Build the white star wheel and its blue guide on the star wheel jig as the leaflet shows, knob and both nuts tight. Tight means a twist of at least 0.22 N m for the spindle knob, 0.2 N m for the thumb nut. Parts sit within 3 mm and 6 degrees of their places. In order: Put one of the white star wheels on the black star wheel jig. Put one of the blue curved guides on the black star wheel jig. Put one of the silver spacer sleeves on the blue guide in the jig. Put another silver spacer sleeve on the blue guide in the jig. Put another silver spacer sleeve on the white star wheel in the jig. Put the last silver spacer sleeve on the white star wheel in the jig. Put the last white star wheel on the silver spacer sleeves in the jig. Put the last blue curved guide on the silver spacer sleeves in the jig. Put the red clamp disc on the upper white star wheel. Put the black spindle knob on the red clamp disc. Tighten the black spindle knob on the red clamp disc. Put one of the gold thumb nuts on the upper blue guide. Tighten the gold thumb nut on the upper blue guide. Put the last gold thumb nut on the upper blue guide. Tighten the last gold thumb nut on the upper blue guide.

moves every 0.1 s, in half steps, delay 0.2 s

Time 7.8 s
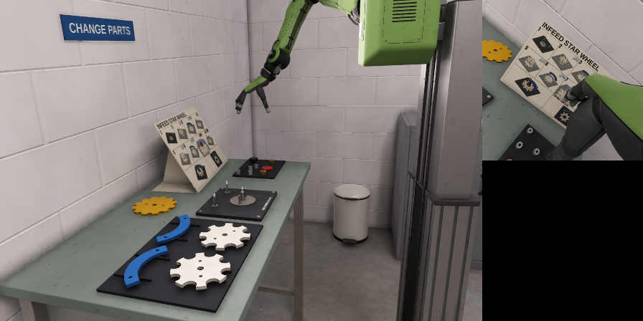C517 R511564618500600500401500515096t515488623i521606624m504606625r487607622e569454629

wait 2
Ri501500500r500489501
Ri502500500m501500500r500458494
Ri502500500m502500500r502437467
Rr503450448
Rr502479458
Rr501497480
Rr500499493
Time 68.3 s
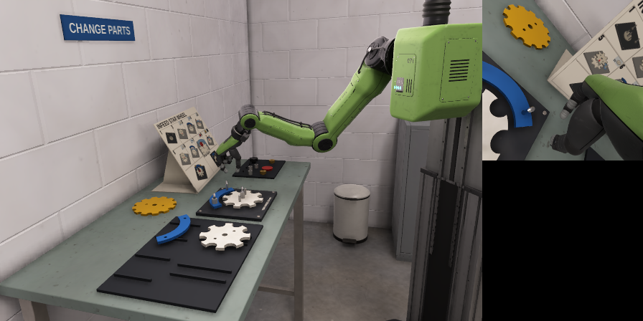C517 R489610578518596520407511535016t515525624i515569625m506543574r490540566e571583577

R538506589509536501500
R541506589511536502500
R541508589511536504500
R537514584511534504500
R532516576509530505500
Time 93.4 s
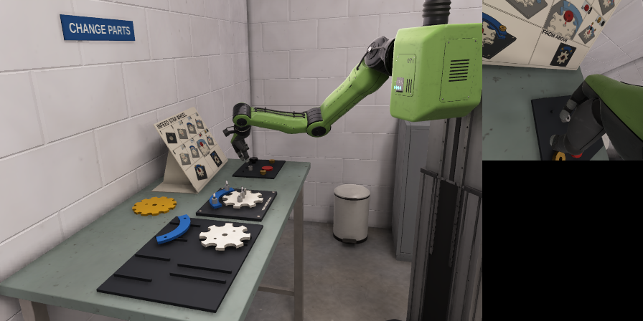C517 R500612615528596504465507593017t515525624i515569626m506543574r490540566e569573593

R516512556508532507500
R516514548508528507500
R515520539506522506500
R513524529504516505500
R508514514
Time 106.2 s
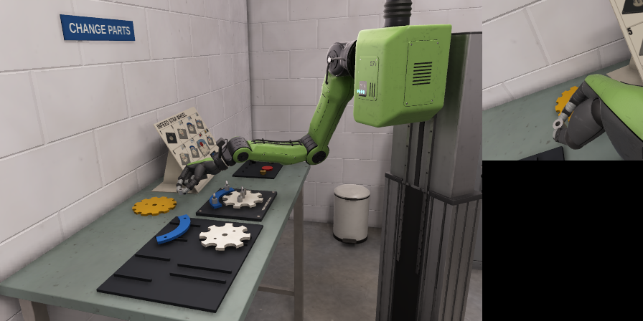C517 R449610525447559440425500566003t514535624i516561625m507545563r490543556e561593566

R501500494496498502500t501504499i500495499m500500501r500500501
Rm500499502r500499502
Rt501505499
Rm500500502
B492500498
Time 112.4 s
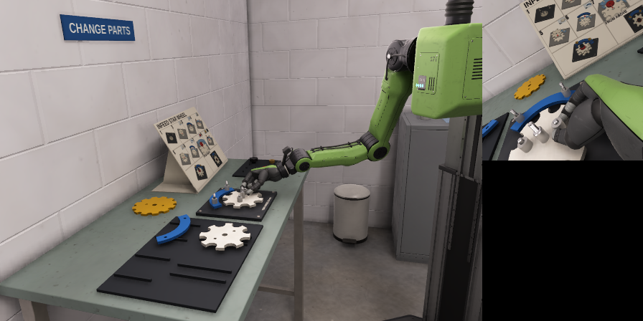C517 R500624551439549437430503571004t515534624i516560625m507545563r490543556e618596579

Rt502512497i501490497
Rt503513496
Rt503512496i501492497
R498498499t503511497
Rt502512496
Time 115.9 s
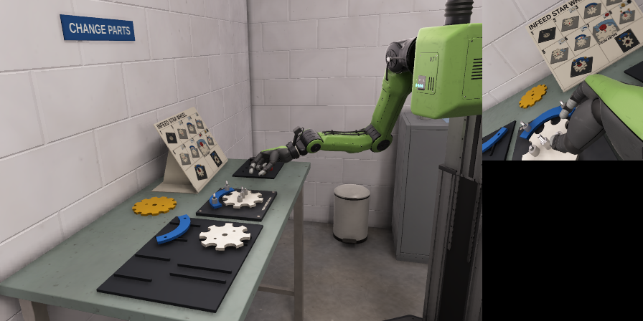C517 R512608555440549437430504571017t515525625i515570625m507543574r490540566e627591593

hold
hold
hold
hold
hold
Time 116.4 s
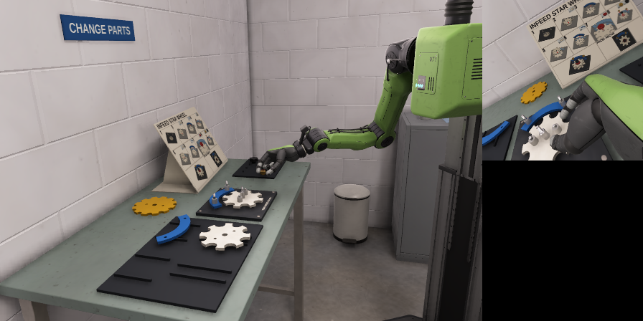C517 R516607555441549436428504569017t515525625i515569625m507543574r490540566e630589596

R500502500
hold
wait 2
Rt500499500i500501500m500500501
Rt500491502i501510502m499501510
Rt500479502i502520502m498514535
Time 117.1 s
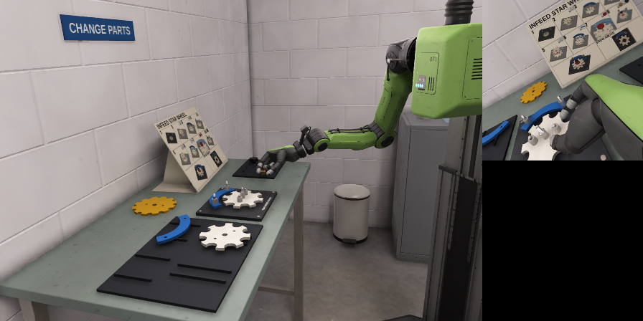C517 R516608555441549436428504569017t515525625i515569625m507543574r490540566e630589596

Rt500470499i505530499m498542547
Rt500473496i507525497m500554537
Ri506515497m502546515
Rt500492498m502526501
Rm501511499
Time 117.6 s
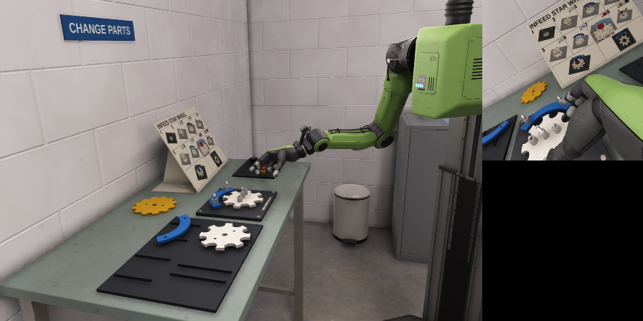C517 R516608555441549436428504569088t515493624i522603625m505589626r490540566e630589596

hold
Rt502506502i498503499m498506499
Rt501505501i499503499m498506499
Rt501504501m498506499
Rt501503500i501502499m499506498
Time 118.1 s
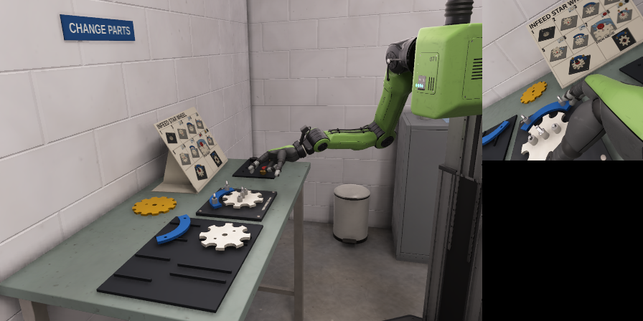C517 R516608555441549436428504569096t516492624i522607624m505610625r490540566e630589596

Ri500502499m500505499
hold
Rm500502500
Rm500502500
Rm500502500
Rm500502500
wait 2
B499500498
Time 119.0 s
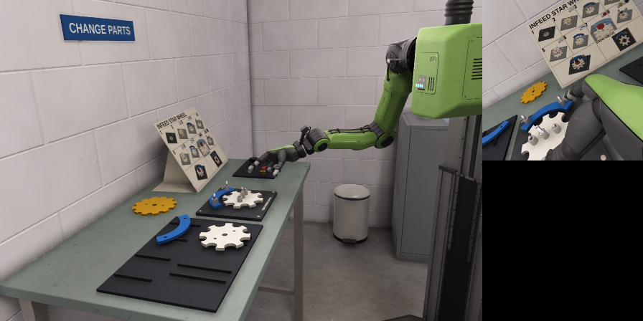C517 R516608555441549436428504569096t517495624i522607624m504620623r490540566e630589596

B492500491
B480500479
R505498503 B467501465
B456502453
R509496505 B447503443
R503496502 B440503437
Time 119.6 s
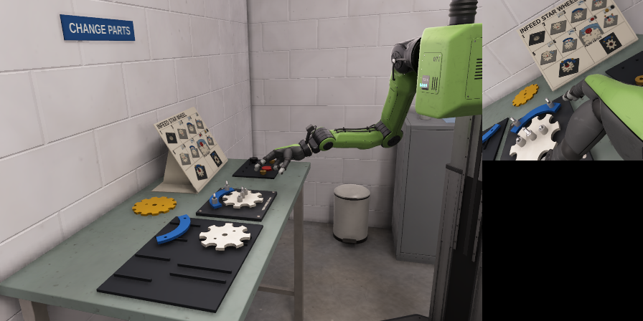C517 R529608567437550440433505574096t517495624i522607624m504620623r490540566e650589601

B436504432
B433504429
B434505429
B436504432
B442504439
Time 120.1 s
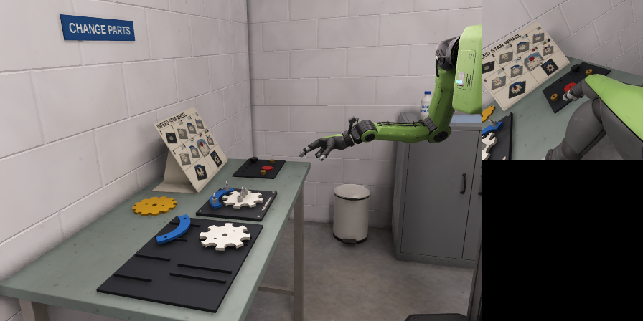C517 R578608601424549457453505588096t517495624i522608624m504620623r490540566e705589605

B450503448
B460502458
B471501472
R492502498 B483501484
B494501495
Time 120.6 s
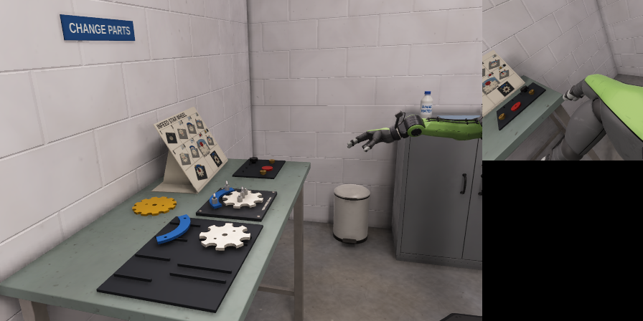C517 R621607618417549472470504595096t517495624i522608623m504620623r490540566e740589600

B501501505
B502501512
R498502499 B502501519
B503501527
B503501535
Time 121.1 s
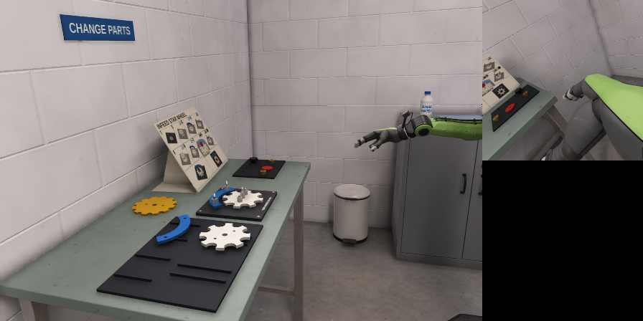C517 R623608617418549472471504596096t517495624i522608623m504620623r490540566e743589598

R497500498 B504501542
B504501548
R498500499 B505501554
B505501559
R499500497i501503499 B505501565
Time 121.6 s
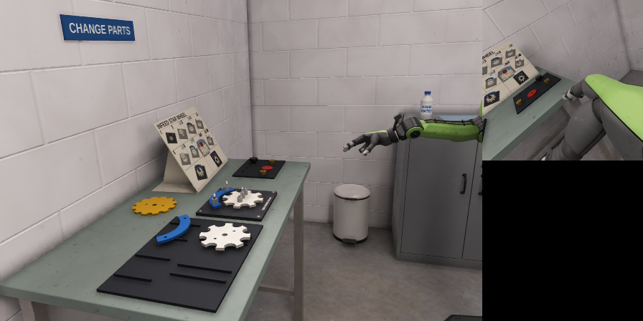C517 R607608601422549461457504590096t517495624i522608623m504620623r490540566e727589599

B506501569
B506501575
Ri500502499 B506501577
Ri500502499 B506501581
B507501583
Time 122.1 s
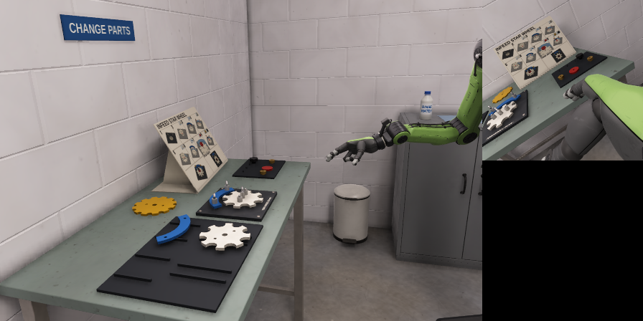C517 R588608572433549444438504578096t517495624i523611622m504620623r490540566e707590597

B507501585
B507501586
B507501587
B507501587
B507501585
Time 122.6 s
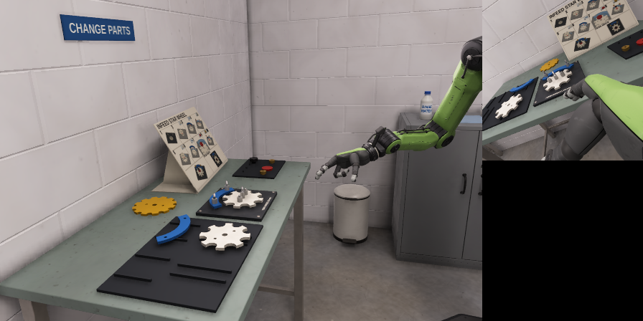C517 R573608527453549427417504556096t517495624i523611622m504620623r490540566e679590587

B507501585
B507502583
B506502580
B506502576
B505502572
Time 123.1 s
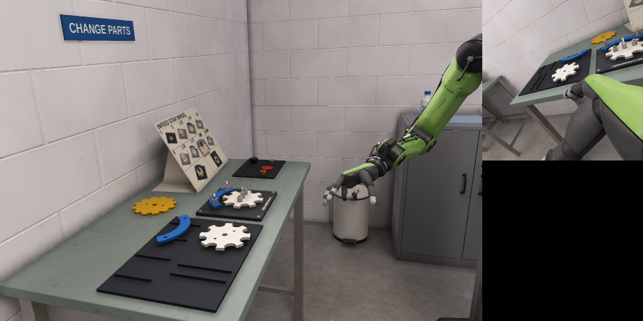C517 R573608479478549416404504528096t517495624i523611622m504620623r490540566e655590569

Ri500503499 B505502568
B505502564
B504502558
Ri500502499 B504502551
Ri500502499 B503502545
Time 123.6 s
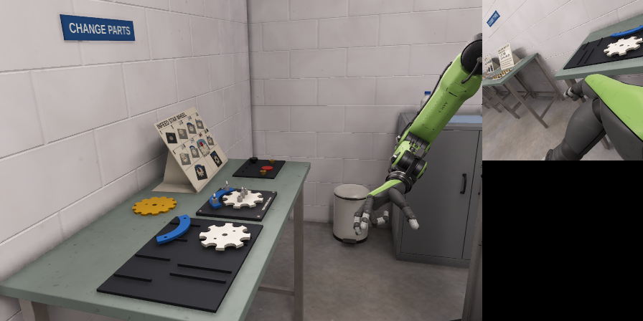C517 R584608441501549413400504502096t517495624i523613621m504620623r490540566e640590548

R501500503i500502499 B503502539
R499500502i500502499 B502502532
Ri500502499 B501502526
Ri500502499 B500502518
R501498503i500502499 B500502512
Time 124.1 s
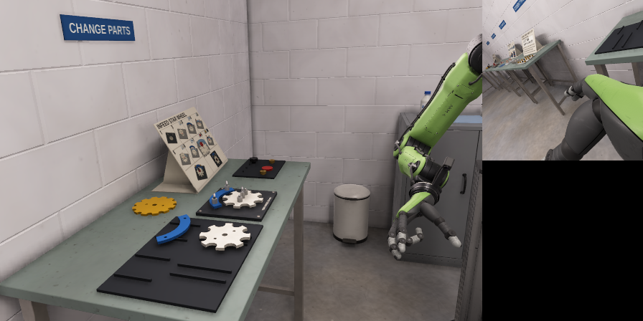C517 R596608418515549414401504485096t517495624i523616620m504620623r490540566e633590533

R500498504i500502499 B501502504
R499500502i500502499 B506502497
Ri500502499 B513501489
Ri500502499 B522501479
Ri500502499 B531500469
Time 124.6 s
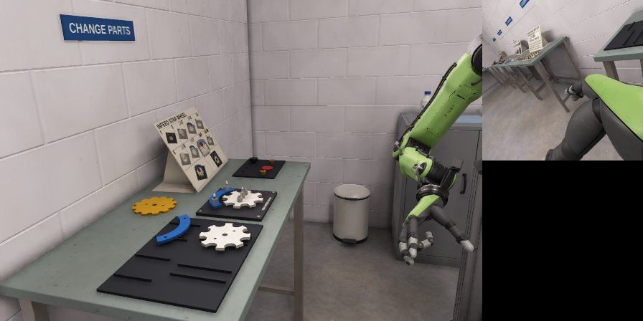C517 R598607414518549415402504482096t517495624i523619618m504620623r490540566e631589529

R498502499i500502499 B540500461
Ri500502499 B546499454
Ri500502499 B553498448
Ri500502499 B559497443
R498500499i500502499 B564496442
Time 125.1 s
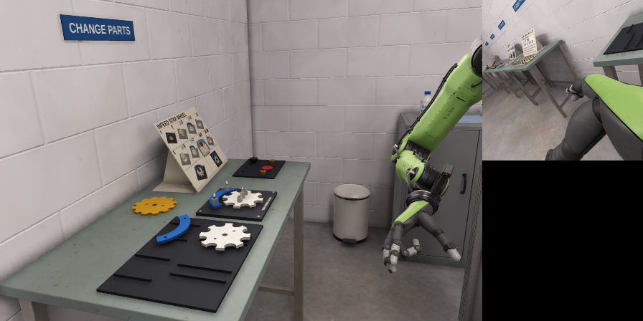C517 R582608407510549414400504491096t517495624i523622616m504620623r490540566e624589518

Ri500502499 B568495440
Ri500502499 B571494439
R499502502i500502499 B573494440
Ri500502499 B573494443
Ri500502499 B573494444
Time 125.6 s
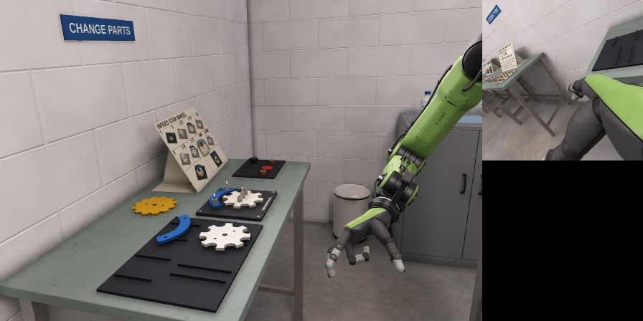C517 R553607403495549413400504508096t517495624i524625615m504620623r490540566e615589507

Ri501502499 B573494446
Ri501502499 B571494450
Ri500502498 B567495454
Ri500502498 B562495458
R502498501i500502498 B557496462
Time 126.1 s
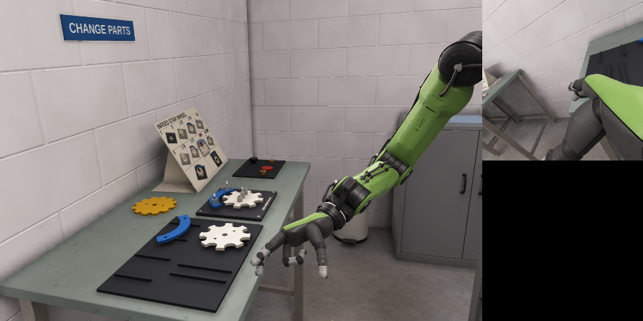C517 R515608404476549417405504530096t517495624i524627613m504620623r490540566e597589491

Ri500503498 B551496467
R501498498 B544497472
Ri500502499 B537497477
B529498484
Ri500501499 B521498491
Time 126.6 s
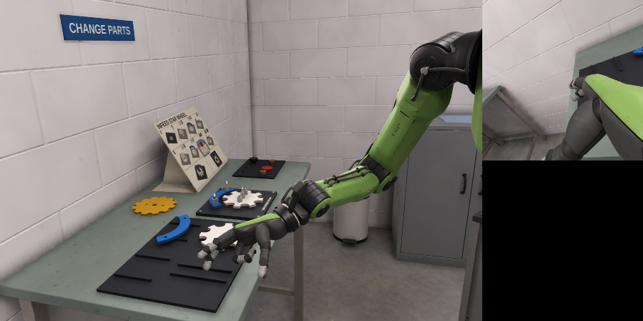C517 R492608408465549420410504542096t517495624i524631610m504620623r490540566e587589484

R503498499i500502498 B512498497
R503498499
Ri500502498
hold
hold
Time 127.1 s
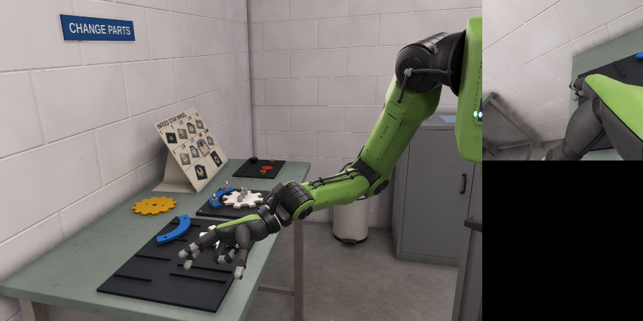C517 R483608408462549422411505546096t517495624i524631610m504620623r490540566e581589481

Ri501502498
hold
Ri500502498
Ri500502498
Ri500502498
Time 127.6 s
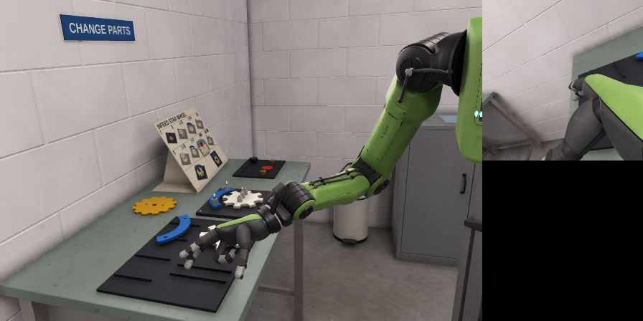C517 R484608409462549422411504546096t517495624i524629611m504620623r490540566e581589481

Ri500502498
Ri500502498 B500500500
R495498509506502497500i500502498
R486496520515506495500i500502498
R477496531523510492500i500502498
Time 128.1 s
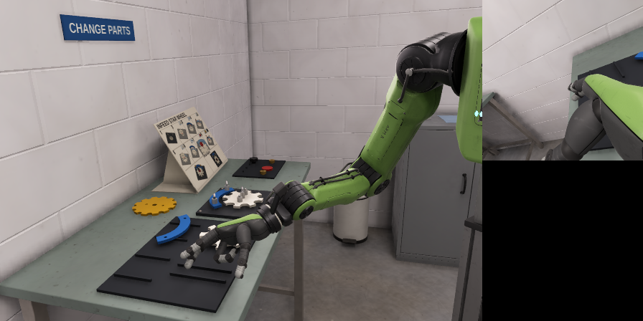C517 R484608409462550422411504546096t517495624i524627613m504620623r490540566e581589481

R474496541528512491500i500502498
R475496548531514490500
R477496551532514489500i500502499
R479496552533516487500
R479496552531516486500
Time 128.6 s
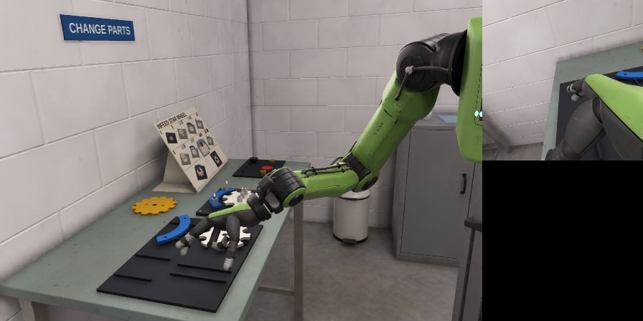C517 R478608420459569440417500555096t517495624i524625615m504620623r490540566e574587483

R481496553531516486500i501502499
R483496557531514483500i501502498
R488496560532514481500i500502498
R493498560530514480500i500502498
R495498560528514479500i500502498
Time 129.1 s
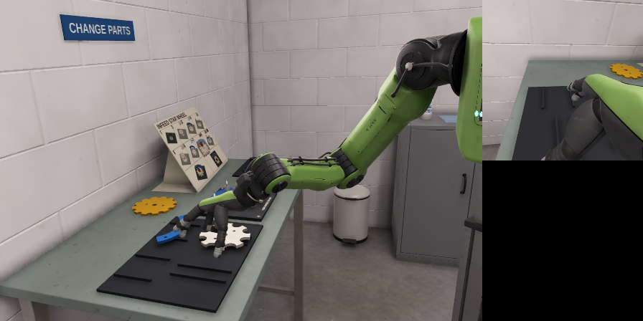C517 R473607435464587467424493565096t517495624i524626613m504620623r490540566e565584482

R496496562528514479500
R500498564527514477500i500502498
R502500564526514476500
R508500562524514475500i500502499
R511500562522514474500
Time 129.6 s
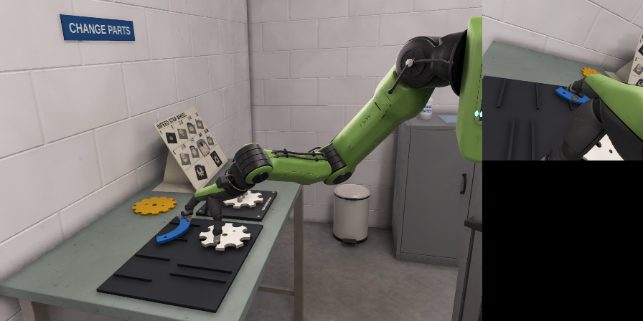C517 R473608454482598497432490573096t517495624i524624615m504620623r490540566e556580481

R516502560521514473500
R520504560519514472500i500502499
R522502554518514473500i500502498
R523502548514514476500i500502498
R523506536510512478500
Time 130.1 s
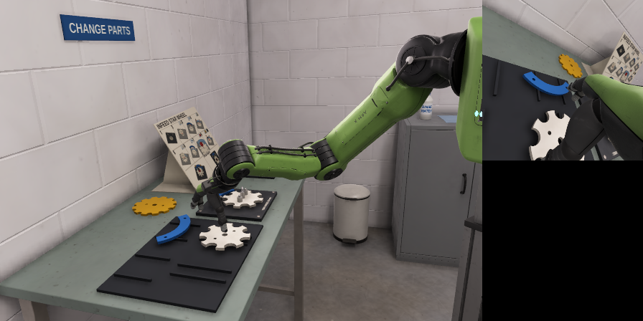C517 R478608468505599514439492579096t517495624i524626613m504620623r490540566e552577482

R519510527507510483500i501502499
R512508516503506490500
R505502507502502497500
Ri500502498
Ri500502498
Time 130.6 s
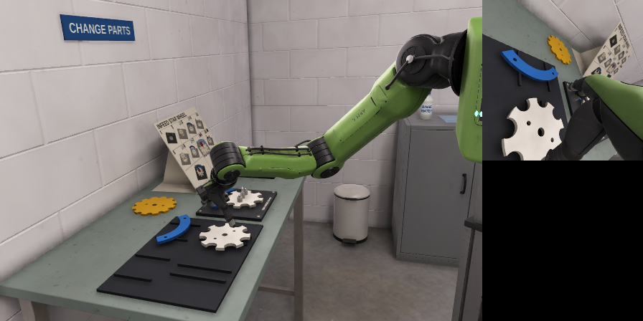C517 R483610476521596519445495583096t517495624i524627613m504620623r490540566e550576482

Ri500505496
R501512503499506497500i500504497
R499526506496512495500
R498536503495518493500
R499538502493522492500
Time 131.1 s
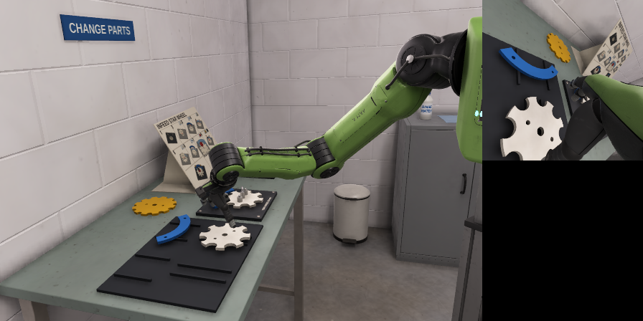C517 R483611476523596519447496585096t517495624i524631609m504620623r490540566e550576481

R500542500493522492500
R503548499494516494500
R502546501497508498500
R502540501497502501500
R501526503
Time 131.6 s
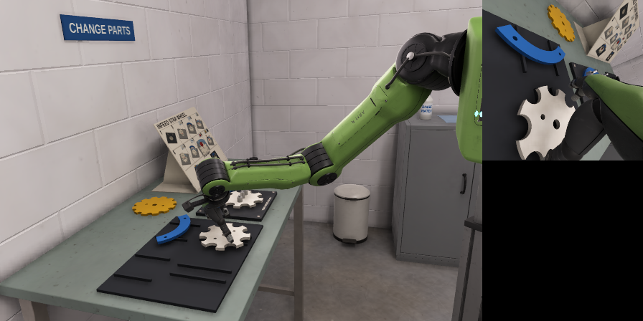C517 R483624476531595509462504593096t517495624i524632609m504620623r490540566e547578474

R500510500500500500500
hold
hold
hold
hold
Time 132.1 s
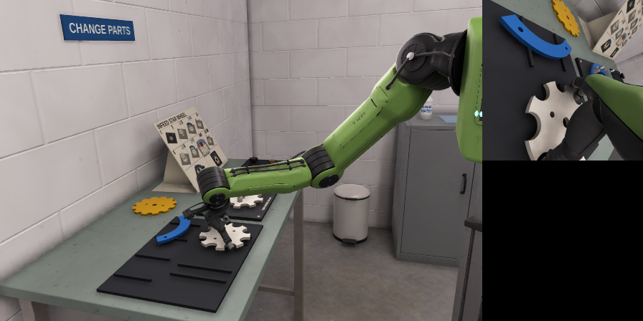C517 R483627477531595508462505593096t517495624i524632609m504620623r490540566e548579473

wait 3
Rt502513500m500489502
Rm500486503
Rt501512500m500487503
Rt501513500i500499501m500484503
Rt501514501i500498502
Rt501514501i500497502
Rt501514502i500496502
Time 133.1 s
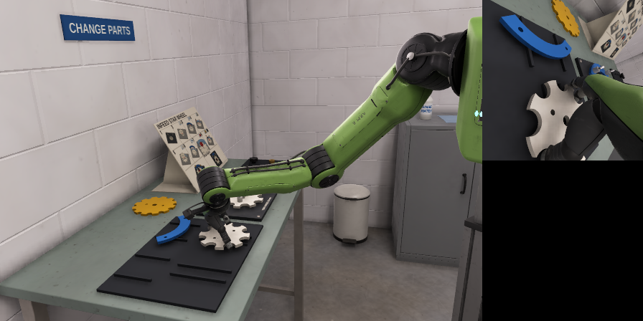C517 R483627477531595508462505593096t519502624i524633608m504613625r490540566e548579473

R501500498i501499501
Rt500514502i501498501
hold
Rt499504499i499500500
R502502501t499504498
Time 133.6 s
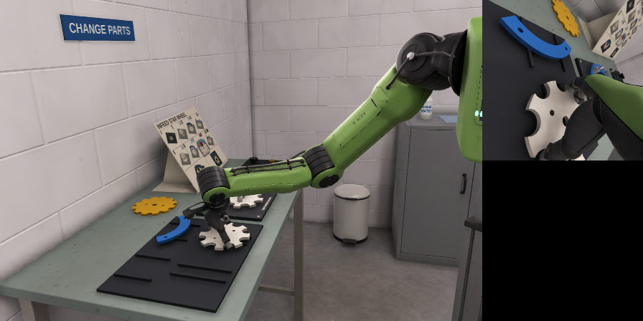C517 R483627476531595508462505593096t520501626i525631610m503611625r490540566e548579473

R502498501t499505498i499498502
R500482500t499510500i500501500m501490502
R498464499503498499500t498509500
R498452499503494502500
R500448500506488506500
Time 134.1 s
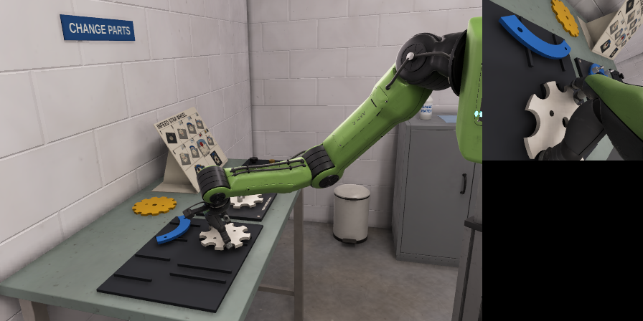C517 R483625476531595509462504593096t521500624i524632609m504610626r490540566e547578474

R500452500507482508500
R501456498507478508500
R502462497506478506500
R503468495505482503500
R502480497
